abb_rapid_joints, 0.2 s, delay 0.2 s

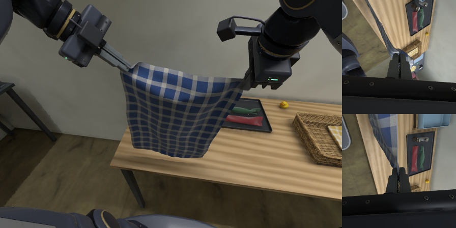R joints -44 4 0 74 -32 96 -55, 384 -126 515, 42 -1 -91, 91 0 42, 2. L joints 52 -7 54 71 22 94 66, 381 178 542, 30 -58 -76, 78 -30 54, 2. Torso joints 569. Base. Head 8 45. Camera 46 12 725, 70 10 -71, 14 -99 0
T_ROB_R: MoveAbsJ [-44.0,3.6,0.4,74.3,-31.8,95.7,-54.9], vmax, fine, tool0;
T_ROB_R: g_MoveTo 1.9;
T_ROB_L: MoveAbsJ [51.9,-7.4,53.7,70.9,21.9,94.0,66.0], vmax, fine, tool0;
T_ROB_L: g_MoveTo 1.8;
Set_torso [569.0];
Set_base [0.0,0.0,0.0];
Set_head [8.1,45.1];

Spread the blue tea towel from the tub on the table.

T_ROB_R: MoveAbsJ [-44.0,3.5,0.5,74.4,-31.8,95.8,-54.9], vmax, fine, tool0;
T_ROB_R: g_MoveTo 0.5;
T_ROB_L: MoveAbsJ [51.9,-7.6,53.4,71.0,22.2,94.1,65.9], vmax, fine, tool0;
T_ROB_L: g_MoveTo 0.0;
Set_base [-12.0,0.0,0.0];
